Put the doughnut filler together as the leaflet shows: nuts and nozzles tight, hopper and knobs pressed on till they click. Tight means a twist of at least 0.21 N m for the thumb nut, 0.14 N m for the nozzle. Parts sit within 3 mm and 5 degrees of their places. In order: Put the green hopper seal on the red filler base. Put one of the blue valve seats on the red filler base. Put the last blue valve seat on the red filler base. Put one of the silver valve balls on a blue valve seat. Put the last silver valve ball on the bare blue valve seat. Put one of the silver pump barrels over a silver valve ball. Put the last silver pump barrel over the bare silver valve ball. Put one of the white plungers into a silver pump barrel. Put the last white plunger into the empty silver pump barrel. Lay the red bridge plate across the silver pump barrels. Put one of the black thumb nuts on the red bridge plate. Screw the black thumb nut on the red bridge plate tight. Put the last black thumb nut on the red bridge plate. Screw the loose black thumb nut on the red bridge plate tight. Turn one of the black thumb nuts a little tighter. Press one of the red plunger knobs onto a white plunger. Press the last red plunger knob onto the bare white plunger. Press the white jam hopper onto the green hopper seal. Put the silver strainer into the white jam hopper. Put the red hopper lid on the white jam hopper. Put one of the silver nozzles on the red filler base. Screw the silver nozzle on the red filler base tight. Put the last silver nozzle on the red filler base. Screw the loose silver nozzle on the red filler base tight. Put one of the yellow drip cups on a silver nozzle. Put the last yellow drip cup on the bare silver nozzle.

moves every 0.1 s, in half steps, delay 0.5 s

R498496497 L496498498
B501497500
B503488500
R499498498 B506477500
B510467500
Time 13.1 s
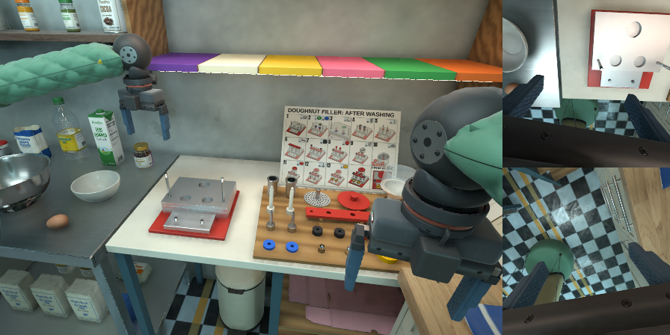C530 R546580301500600500595500467110e557512175 L426576424499600500595501467110e305548396

B512459500
B513454500
L501496497 B513454500
B513456500
B511461500
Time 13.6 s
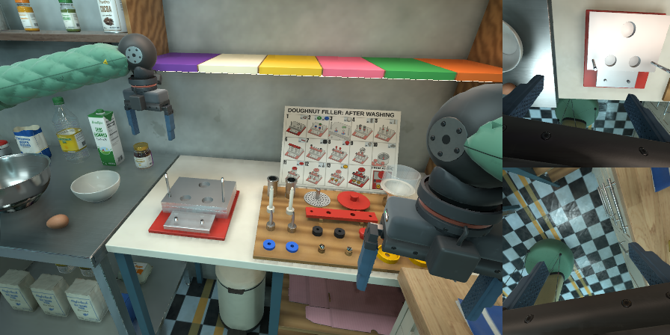C530 R554580301500600500595500467110e566512175 L434576424500600500595500467110e315548396

B508470500
B505481499
hold
hold
hold
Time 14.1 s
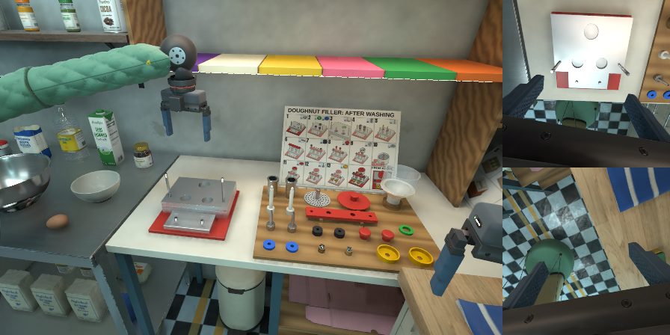C530 R578581300499600500595501467110e589512174 L458576422499600500595501468110e337548394

hold
hold
hold
hold
hold
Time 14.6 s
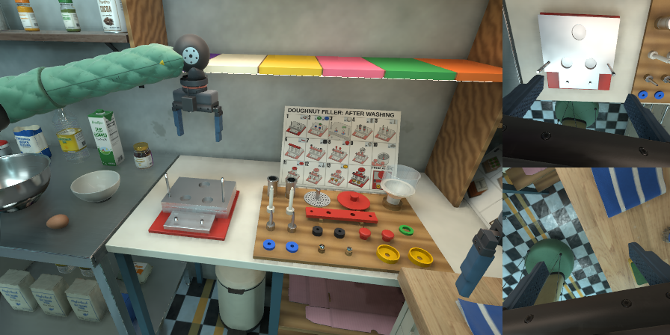C530 R582580299500600500595500467110e594511173 L462576422500600500595500467110e341548394

hold
hold
hold
Re518532512
Re528562510
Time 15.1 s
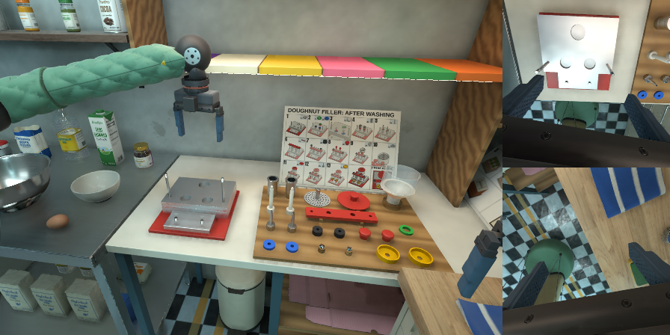C530 R583581299499600500594501467110e594512173 L463576422499600500595501467110e342548394

Re534580511
Re531578515
Re531582518
Re529582519
Re526578519
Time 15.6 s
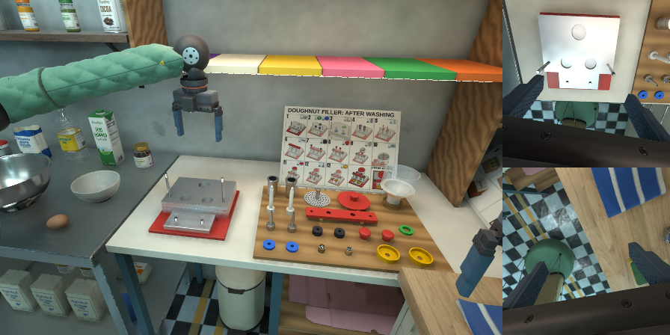C530 R583580299499600500595501467110e595517173 L463576422499600500595501467110e342548394

Re524576522
Re523574524
Re520570520
Re518564524
Re517562522
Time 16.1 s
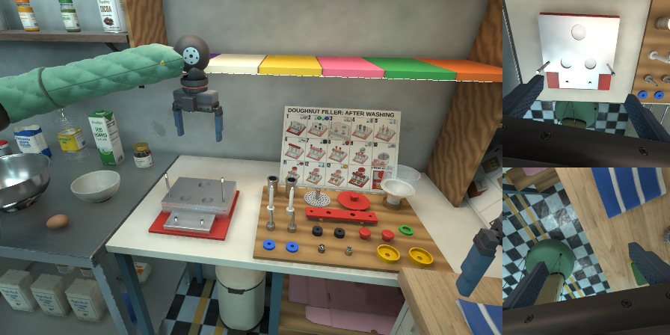C530 R583580299499600500594501467110e601533174 L463576422499600500595501467110e342548394

hold
Re513546520
Re513546520
hold
Re510532520
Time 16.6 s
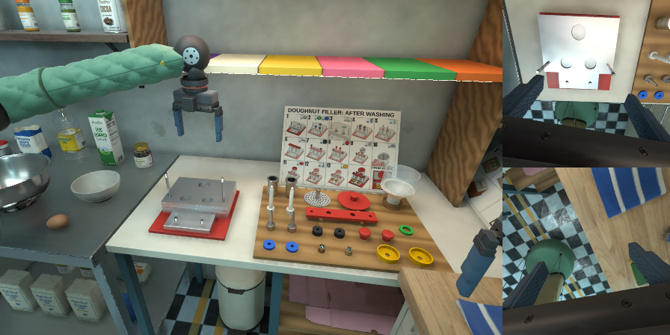C530 R583580299499600500595501467110e603544175 L463576422499600500595501467110e342548394

hold
Re510530520
hold
Re509524521
hold
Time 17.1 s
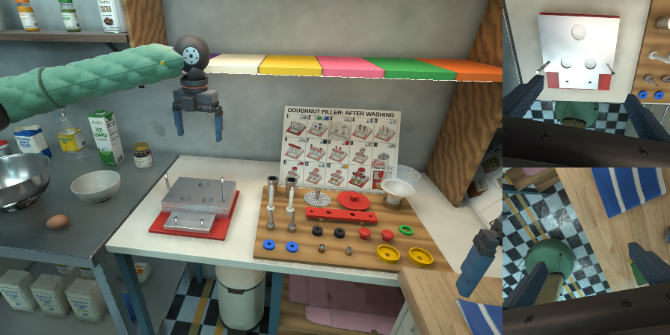C530 R583580299499600500594500467110e604549177 L463576422499600500595501467110e342548394

Re509522518
hold
hold
Re507514514
hold
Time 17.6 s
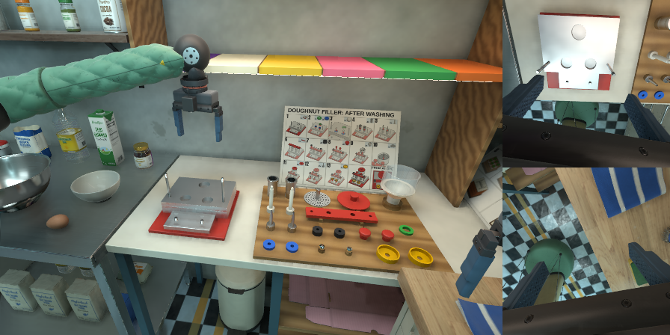C530 R583580299499600500595500467110e605552177 L463577422499600500595501467110e342548394

hold
Re505516516 Le511504502
hold
hold
hold
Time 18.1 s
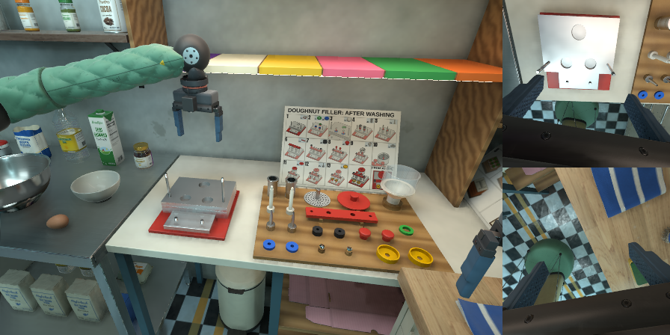C530 R583580299499600500595500467110e605554178 L463576422499600500595501467110e342548394

Re507508514
hold
hold
hold
hold
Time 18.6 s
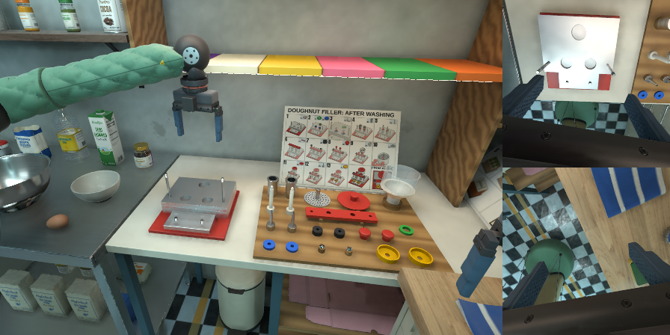C530 R583580299499600500595500467110e605555178 L463576422499600500595501467110e342548394

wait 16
R501500509 L484496498
R505504526500498500496 L469496496
R514512551 L442498499
R521520572500496500486 L421500499
R527528592500494500500 L402498500
R528528598502494499489 L395496497
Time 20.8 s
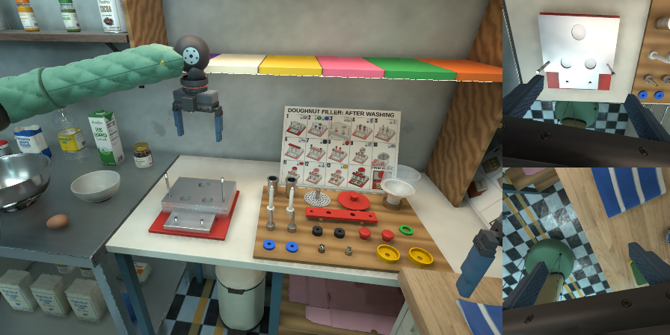C530 R583581300500600500595500467110e605556179 L462576422499600500595501467110e341548394

R532530603502494499500 L388496497
R532532601501494497490 L389496498
R532534603501494497500e506546615 L388494497e414506468
R532534603501494497489e501540612 L388496497e417502464
R532534603502494499500 L388496497
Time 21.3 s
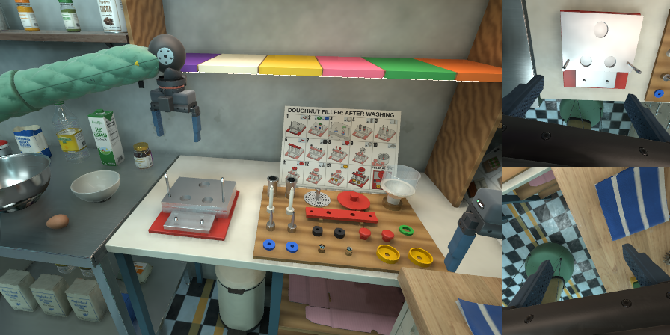C530 R589587319499600500596501471084e610565199 L442577422499600500595501467110e323550390

R530536600502494499489 L391498497
R531540602502494499500 L388496497
R531540599501494497500 L390496496
R532544601501494497500 L385496496
R530542597502494499500e477526601 L388498497
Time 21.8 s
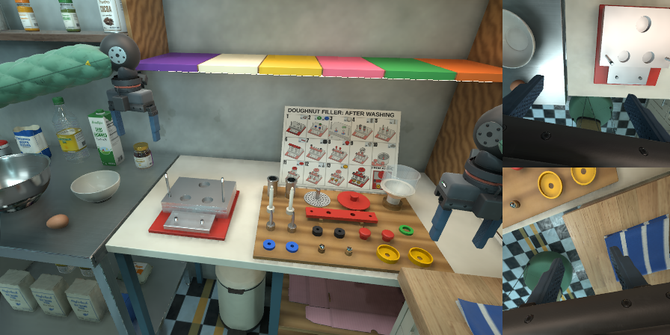C530 R597596345499600499597501476063e611575224 L415576421500600500594500467110e299551380

R531548595502494499500e475520597 L389500498
R530552593 L389500498e435504444
R526554583503496498500 L398498497
R523552571503496498500 L410496497
R519550552501496497500 L436496497
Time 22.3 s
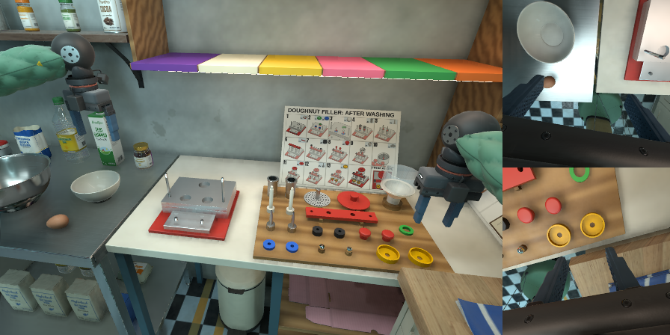C530 R605608371499600499598501481052e608583248 L387576421500600500594500467110e277554366

R513546535 L460496497
R509536518 L482496498
R504522507
R503510501
hold
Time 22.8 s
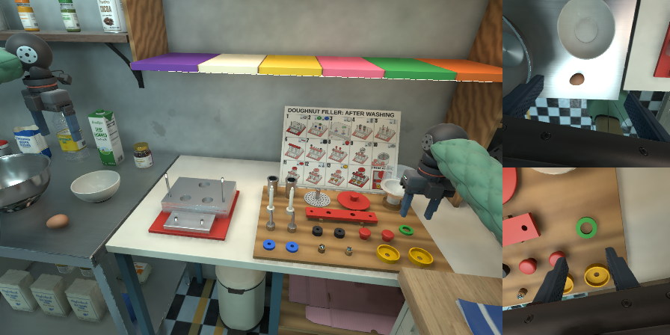C530 R612622391499600499599501485052e602588267 L363576421500600500595500467110e262555352

hold
R499496498 L499498498
hold
hold
R499496496 L501496497
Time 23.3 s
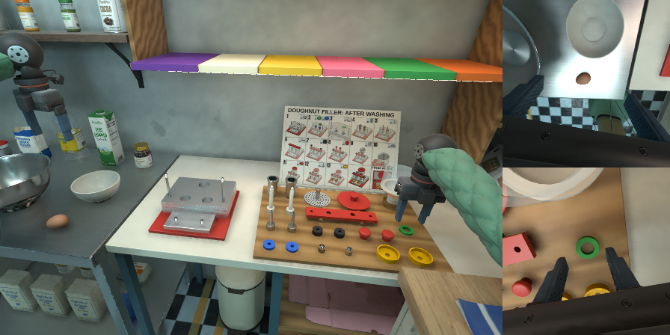C530 R613628394500600499599500486052e600590269 L360576421499600500595501467110e261556350

R501494494 L501494494
hold
hold
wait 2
Re498484511
Re503466508
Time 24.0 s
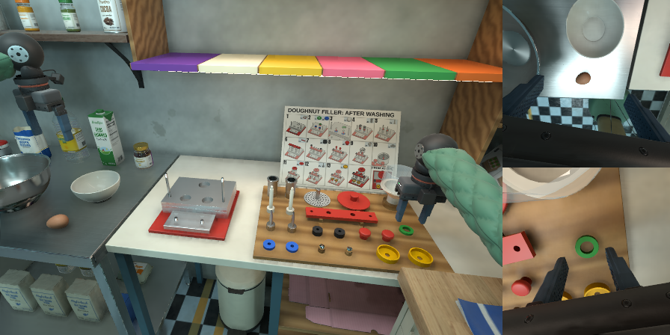C530 R613627394500600499599500486052e600590269 L360576421499600500595501467110e261556350

Re504456507
Re503458512
Re502456511
R499496498e500458512
Re499460513
Re498460518
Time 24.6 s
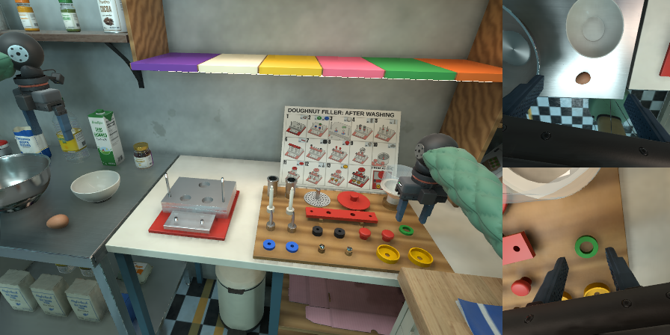C530 R613628394500600499599500486052e602584268 L360576421499600500595501467110e261555350

Re497458514
Re496458519
Re495458515
Re494470516
Re494482516
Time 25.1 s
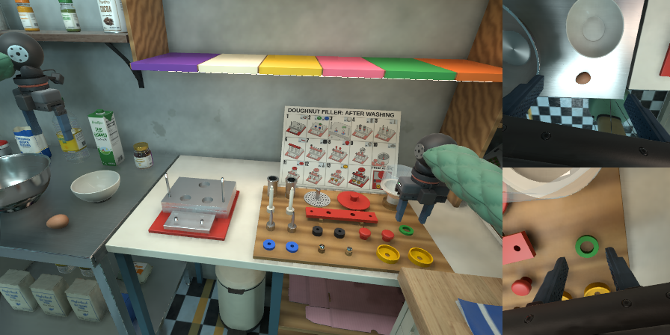C530 R613628394500600499599500486052e604572267 L360576421499600500595501467110e261555350

R501498497
hold
hold
hold
R501506497
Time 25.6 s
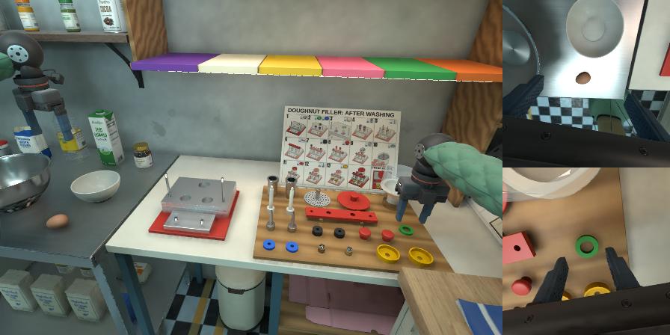C530 R613628394500600499599500485052e604563267 L360576421499600500595501467110e261555350

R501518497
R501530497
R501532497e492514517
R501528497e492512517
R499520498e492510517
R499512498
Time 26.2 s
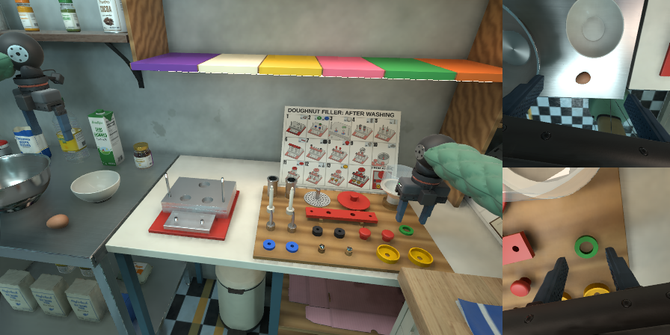C530 R613630394500600499599500485052e604564267 L360576421499600500595501467110e261555350

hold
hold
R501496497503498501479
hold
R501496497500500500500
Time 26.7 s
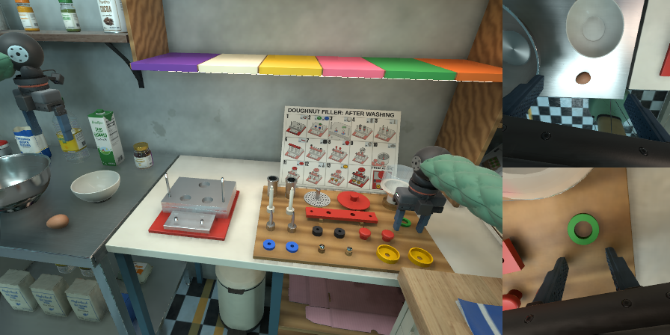C530 R613637394500600499599500486052e604566268 L360576420499600500595501467110e261555350

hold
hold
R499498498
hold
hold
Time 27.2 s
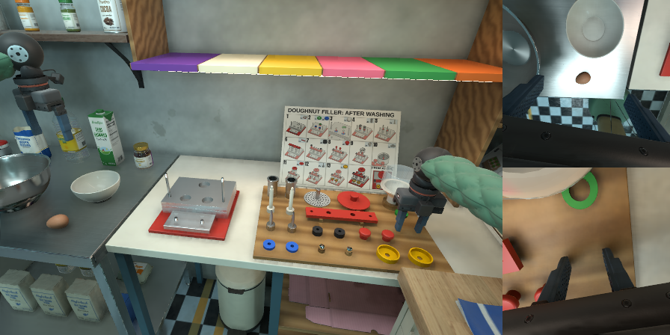C530 R613636394500600500599500486031e604566267 L360576420499600500595501467110e261555350

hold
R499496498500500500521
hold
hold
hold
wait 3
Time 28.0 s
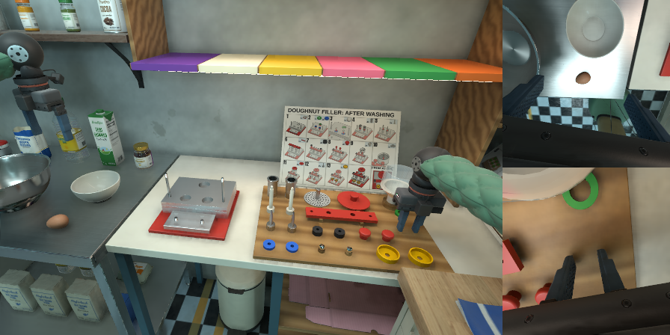C530 R613636394500600500599500486031e604565268 L360576421499600500595501467110e261555350

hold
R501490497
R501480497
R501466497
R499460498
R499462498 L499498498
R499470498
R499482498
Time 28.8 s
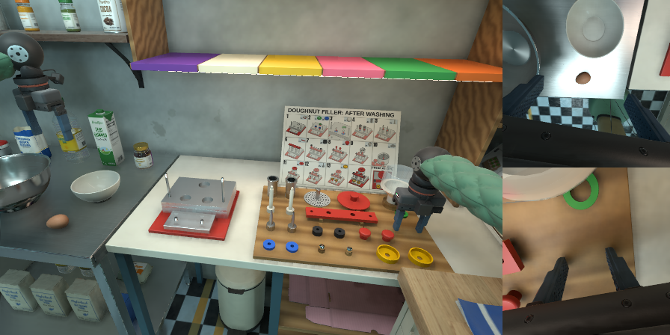C530 R613635394500600500599500486052e604565267 L360576421499600500595501467110e261555350

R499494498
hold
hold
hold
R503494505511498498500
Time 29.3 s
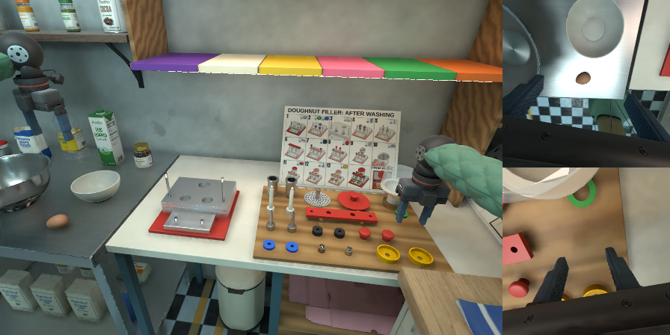C530 R613628394500600500599500486052e604563267 L360576421499600500595501467110e261555350

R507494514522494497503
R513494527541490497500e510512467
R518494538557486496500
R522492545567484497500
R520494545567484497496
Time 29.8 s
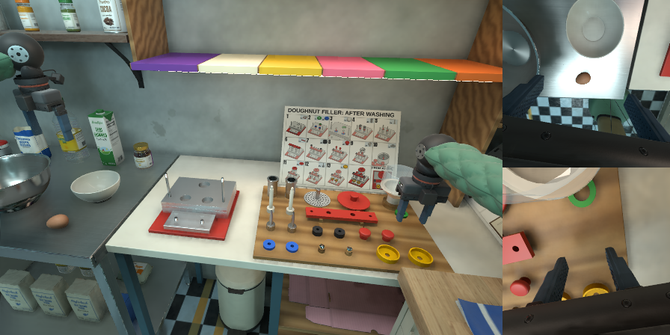C530 R613628394500600500599500486052e604563266 L360576421499600500595501467110e261555350

R516500535555486497500
R511504524538490499500
R503504512522496500500
hold
hold
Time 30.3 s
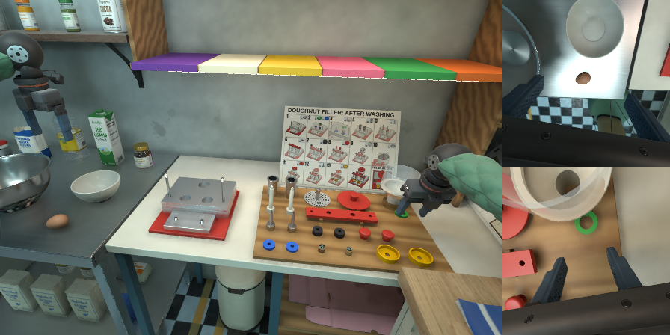C530 R617626404500591542600501497055e608568252 L360576420499600500595501467110e260555350

hold
hold
hold
hold
hold
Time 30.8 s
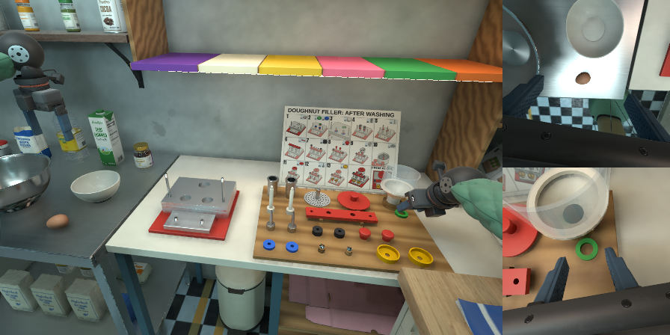C530 R619628408498579562600500502050e609572247 L361576421499600500595501467110e261555350

R497496499
hold
R497496499
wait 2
R499504506
R498512511
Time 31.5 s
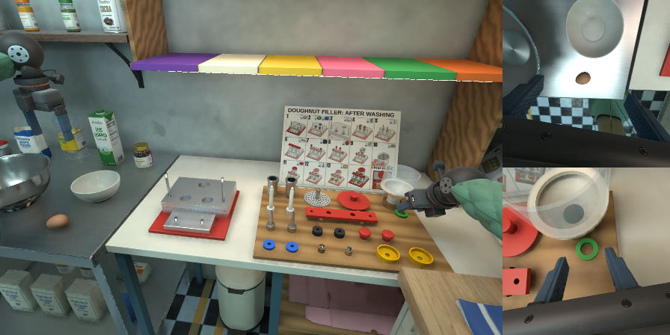C530 R619628408498579562600500502050e609572247 L361576421499600500595501467110e261555350

R498520518e491508542
R498522518
R499520517
R499516513
R498512511
R498508508
R499504503
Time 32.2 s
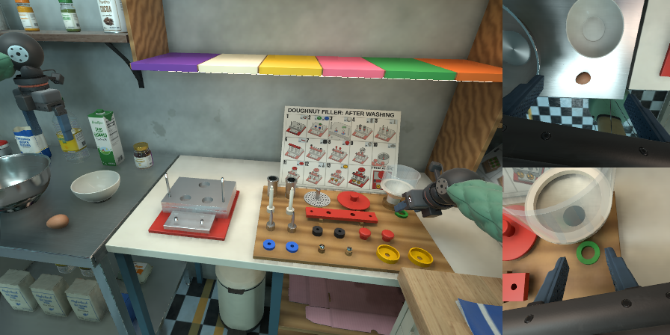C530 R619631411498579562600500503050e608573252 L361576421499600500595501467110e261555350

hold
hold
R499496498500500500481
hold
hold
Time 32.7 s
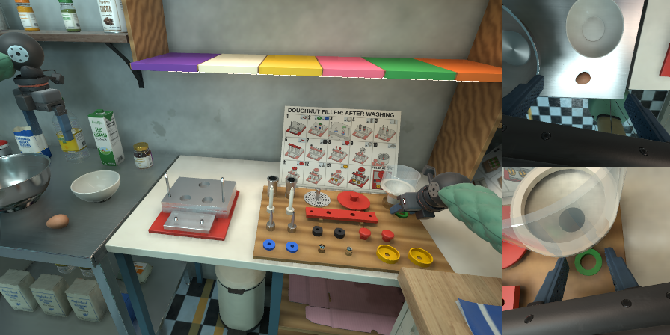C530 R619635415498578562600500502050e607575255 L361576421499600500595501467110e261555350

hold
hold
hold
R499498498500500500494
hold
hold
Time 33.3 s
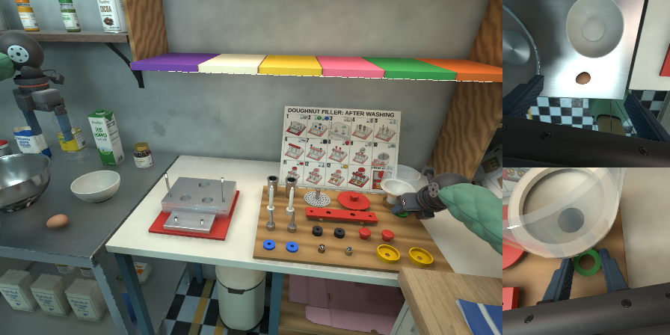C530 R619635415498579562600500502036e607575255 L360576421499600500595501467110e261555350

R500494488
R502492477
R506492465
R509494458
R507496455
R507498455
R505500463
R506500472500498500516
R500500486
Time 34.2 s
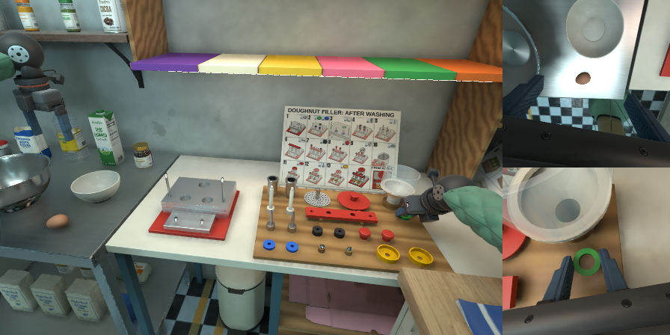C530 R620635409498579562600500502036e609574249 L361576421499600500595501467110e261555350

hold
hold
hold
hold
hold
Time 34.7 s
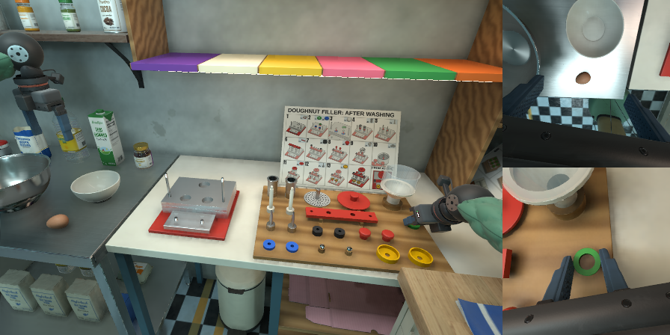C530 R621636401498579562600500503048e610574241 L361576421499600500595501467110e261555350

R499484498
R499472498497502499500e498488516
R499464498484502498500
R499466498470502498500
R496472498461500499500
R496478498458502501500
R498484497460502500500
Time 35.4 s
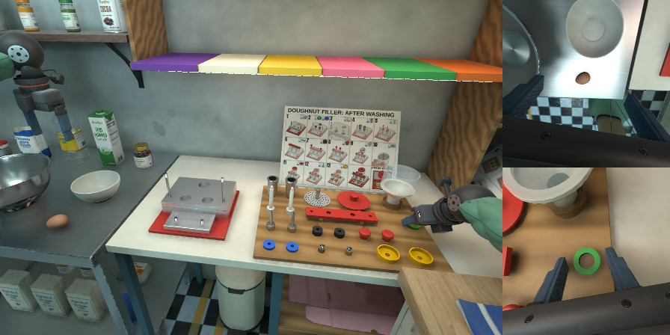C530 R621634401498579561600500503052e610573241 L361576421499600500595501467110e261556350

R499486496458502498500
R498490494458502498500
R497490495460502500500e469480595
R497498495464500500500
R499502496471500500500
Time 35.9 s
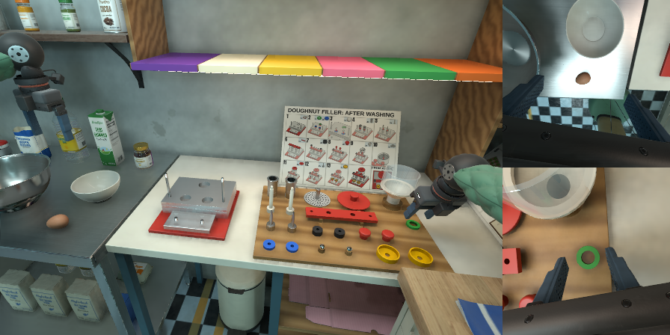C530 R621628401499594534600501501052e608567255 L361576421499600500595501467110e261556350

R498504497483500499500
hold
R499498496
hold
hold
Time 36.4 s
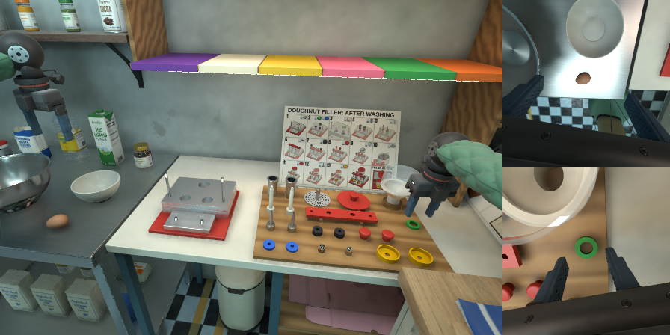C530 R621627400499600503600501500052e602563272 L360576421499600500595501467110e261556350

hold
hold
R501500497
hold
R501498497
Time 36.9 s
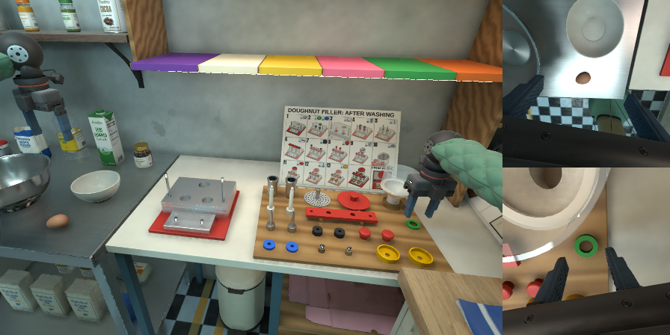C530 R621628400500600500600500500052e601563274 L360576421499600500595501467110e261556350

hold
hold
R500506500
R499516503
R499528503
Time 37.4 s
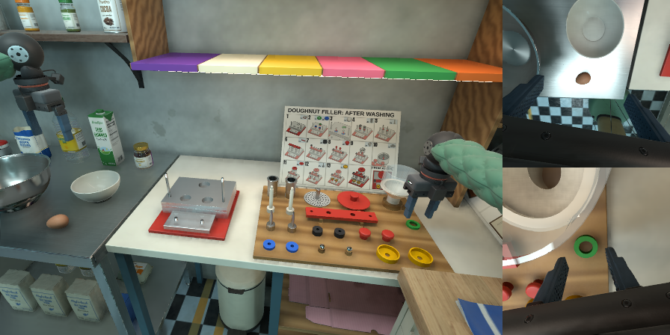C530 R621628400500600500600500500052e602563274 L360576421499600500595501467110e261556350

R500532500
R501530497
R501522497
hold
hold
hold
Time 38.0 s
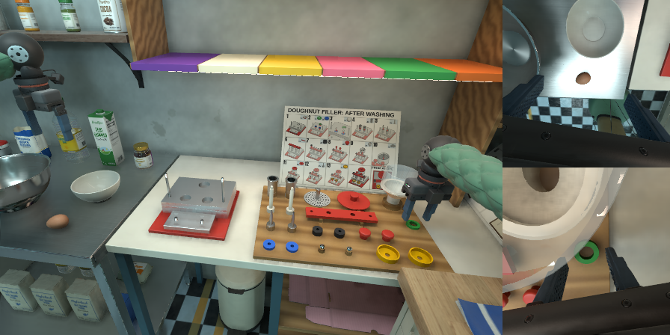C530 R621633400500600500600500500052e601565275 L360576421499600500595501467110e261556350

R498498497500502500479
hold
R501498497500500500500
R501496497
hold
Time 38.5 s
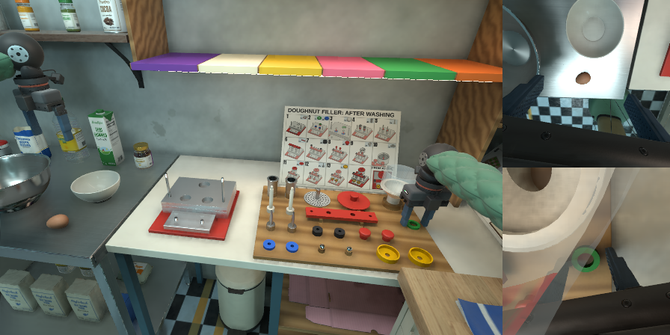C530 R622637400500600500600500500052e601567275 L360576421499600500595501467110e261556350

hold
R499496498500500500493
R499496498500500500504
hold
hold
hold
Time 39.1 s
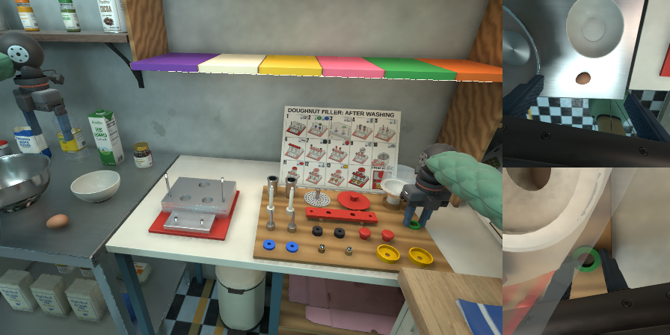C530 R621637400500600500600500500036e601567275 L360576421499600500595501467110e261556350

hold
hold
hold
R501496497
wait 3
R499484498
R499468498
R494446499e493480514
R486432500e493474514
R459422507e491476520
R428426514500502500500e489480527
R404438522e485480531
R397448524500502500500e482482538
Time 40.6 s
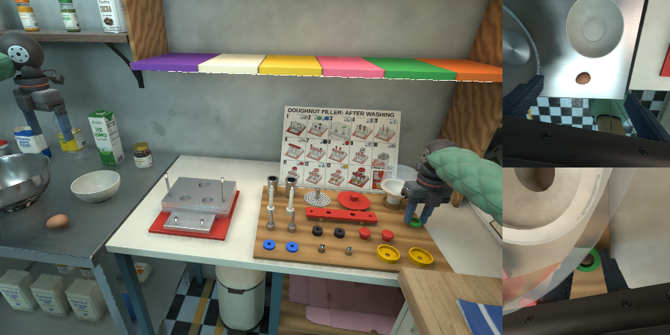C530 R621631400500600500600500500036e601564275 L361576421499600500595501467110e261556350

R390460526498504501500e478488543
R388468526e476492547
R388472526500502500500 Le509496511
R391480523500502500500
R385480525501502502500
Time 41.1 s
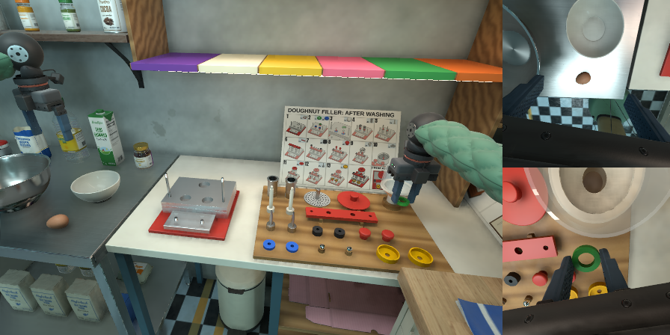C530 R603615404500600500600500499036e600557277 L360576421499600500595501467110e261556350

R387490524501504502500
R389488527
R386490527500502500500
R387494524498502501500e457498566
R387494524498504501500
